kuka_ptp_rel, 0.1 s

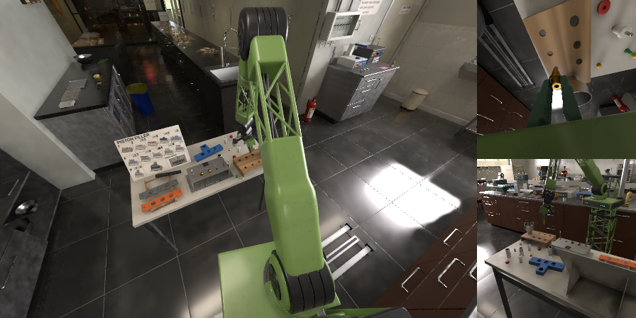R joints 0 45 117 -47 20 -62, 786 -58 197, 7 -25 -97, 96 28 0, 16. Torso joints 816. Base. Camera 19 179 938, 68 -13 -72, -19 -98 0

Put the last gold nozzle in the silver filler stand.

PTP_REL {A1 -1.85, A2 -0.21, A3 0.05, A4 0.98, A5 0.53, A6 0.83}
GRIP(7.3)
